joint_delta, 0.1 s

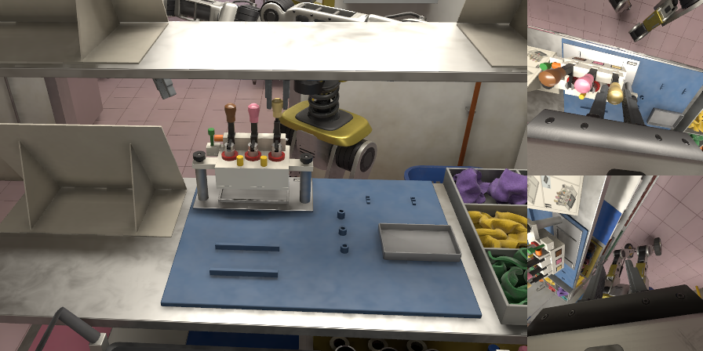R joints 116 76 -109 116 -58 77 44, 364 -242 1055, -2 47 -88, -13 -88 -46, 36. L joints 122 43 -95 118 -61 94 -67, 338 139 1128, 0 -1 -100, -62 79 -1, 26. Torso joints 429. Base. Camera 1169 859 1637, -62 -57 -54, -67 74 -2

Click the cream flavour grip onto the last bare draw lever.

L497498499502497496502474 B500500500
